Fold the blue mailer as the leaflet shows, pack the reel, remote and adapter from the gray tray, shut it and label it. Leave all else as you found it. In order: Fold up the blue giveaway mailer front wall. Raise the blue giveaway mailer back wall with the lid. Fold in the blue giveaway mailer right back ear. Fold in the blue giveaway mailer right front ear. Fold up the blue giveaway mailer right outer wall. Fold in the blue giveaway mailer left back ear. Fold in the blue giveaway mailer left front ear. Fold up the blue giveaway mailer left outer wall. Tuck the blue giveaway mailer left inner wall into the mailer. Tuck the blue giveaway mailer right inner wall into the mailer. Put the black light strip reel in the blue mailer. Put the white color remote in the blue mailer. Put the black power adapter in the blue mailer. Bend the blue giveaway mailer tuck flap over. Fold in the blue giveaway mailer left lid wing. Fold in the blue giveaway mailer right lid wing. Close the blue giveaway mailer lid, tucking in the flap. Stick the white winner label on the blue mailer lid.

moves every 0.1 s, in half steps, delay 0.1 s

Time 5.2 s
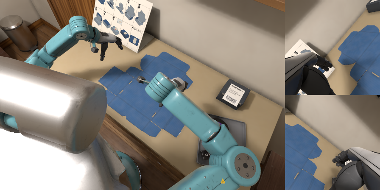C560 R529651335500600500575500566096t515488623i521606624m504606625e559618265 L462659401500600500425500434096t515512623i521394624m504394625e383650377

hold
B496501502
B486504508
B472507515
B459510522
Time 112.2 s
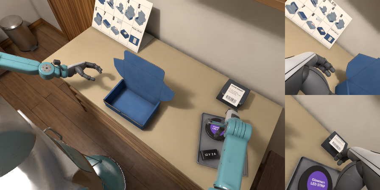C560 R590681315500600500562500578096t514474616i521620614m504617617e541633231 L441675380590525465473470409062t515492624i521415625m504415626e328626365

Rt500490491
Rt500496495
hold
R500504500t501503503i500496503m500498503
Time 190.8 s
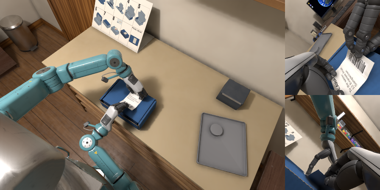C560 R479680337560548564533412535000t516538624i522550625m505552625e491688244 L493685356506600506418501557037t515479624i521427625m504427625e405644349

Rt500497500i500503500m500503500
Rt499490500i500511500m500510500
Rt499486500i500513500m500511500
Rt499486500 Lt500500501
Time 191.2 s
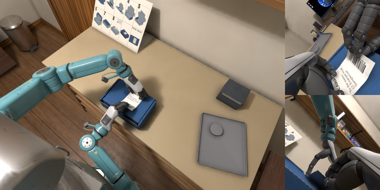C560 R479680337560548564533412535012t516532624i522558625m504559625e491688244 L493685356506600506418501557037t515479624i521427625m504427625e405644349

Rt499490500 Li500501501
Rt499494500
Rt499497500 Li500501500
Rt499500500i499500500 Li500500499
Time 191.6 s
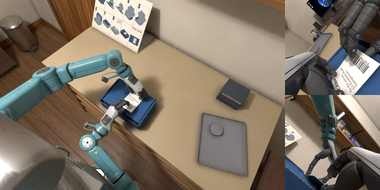C560 R479680337560548564533412535031t515520624i522566625m504565625e491688244 L493685356506600506418501557037t515479625i521428626m504427625e405644349

Rt499501500
Rt500505500
Rt500507500
R497498490500492500500t500506500
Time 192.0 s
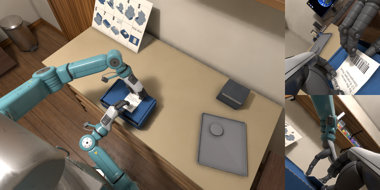C560 R479680337560548564533412535028t515523624i521566625m504565625e491688244 L493685356506600506418501557036t515479625i521428625m504427625e405644349

R492496470500478500500 Lt500500499
R503492457500468500500e573504450 L493510495503500496500
R526488460500464500500 L486508483508500493500e463508507
R547486465500462500500 L477506472509500492500
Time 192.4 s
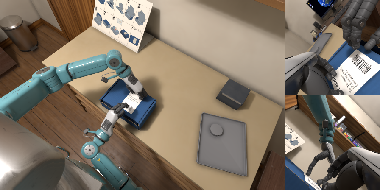C560 R479679331549548573527413540023t515527624i521566625m504565625e505689234 L492685355508599508418502557036t513478624i521428625m504427625e401644350

R557484466500462500500 L475506468509500492500t502500500
R567482469500462500500 L475506468508500493500t502500501i500499501
R578480472500462500500 L475506468506502494500
R587478474501464502500e629402439 L476506470505502497500
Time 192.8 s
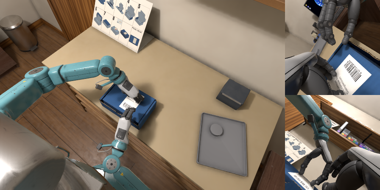C560 R493675324523549584513413547023t515527624i521566625m504565625e532678221 L487685348514598516418502557036t515479624i521427626m504427625e392647351

R591476479501468502500e615388443 L478506469505500497500t501501500i501500500
R594476484500470500500 L478506469503500498500t501501500i501500500
R595478486502472499500 L478504469503500498500
R576484487500478500500 L477504467
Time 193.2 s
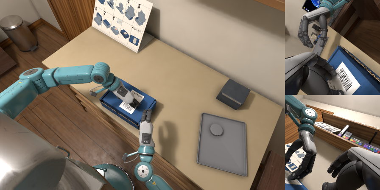C560 R509670321505549587503413549023t515527624i521566625m504565625e552654209 L483685343516597519418502558037t515479625i521428626m504427625e387648350

R537494493 L477504467502500499500
R509498500500498500500 L481504474
L489504488
hold
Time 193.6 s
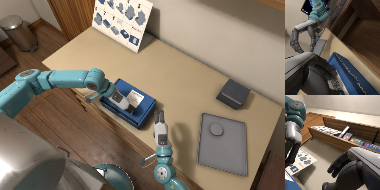C560 R516669319499549587499413549023t515527624i521566625m504565625e554649206 L480685337517596520418503557037t515479625i521428626m504427625e383650350

hold
Lt500499500i500499500
L500496500
L500486500
L498460501
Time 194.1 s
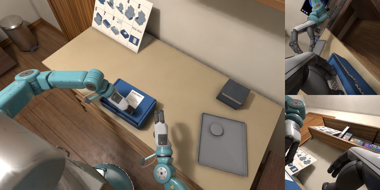C560 R516669319499549587499413549023t515527624i521566625m504565625e554649206 L479685337517597520418502558037t515479625i521427626m504427625e383649350

L494428501498498501500i500501500
L477420513497494502500
L451436532493488504500
L432458547490484506500
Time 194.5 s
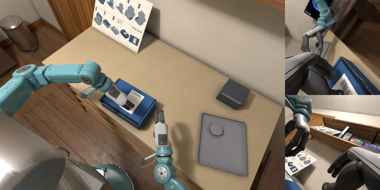C560 R516669319499549587500413549023t515527624i521566625m504565625e554649206 L476671339515597519417502555036t515478625i521428626m504427625e380642353

L425474554488482507500
L425482554486482508500
L422486553487482510500
L418490555489482509500
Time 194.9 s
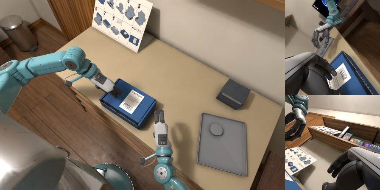C560 R516669319499549587500413549023t515527624i521566625m504565625e554649206 L458665351508599510409503542036t515478625i521428626m504427625e366638352

L417492556488482507500e432476485
L420496558488480507500e438476484
L421496560488480507500
L437500547491486508500
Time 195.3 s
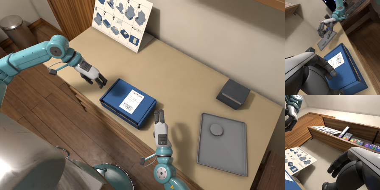C560 R516669319499549587499413549023t515527624i521566625m504565625e554649206 L442664361503600503405502530036t515478625i521428626m504427625e352634349

L470500524
L494500506498498501500
hold
hold
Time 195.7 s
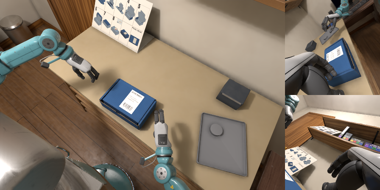C560 R516669319499549587500413549023t515527624i521566625m504565625e554649206 L436664366501600500403501526036t515478625i521428626m504427625e350633348

L500502500
hold
hold
hold
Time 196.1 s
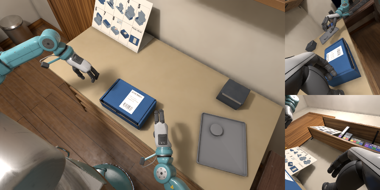C560 R516669319499549587500413549023t515527624i521566625m504565625e554649206 L436664366500600500403500526036t515478625i521428626m504427625e350633348

hold
hold
hold
hold
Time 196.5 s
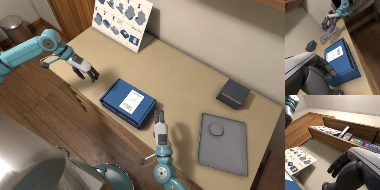C560 R516669319499549587500413549023t515527624i521566625m504565625e554649206 L436664366500600500403500526036t515478625i521428626m504427625e350633348

done
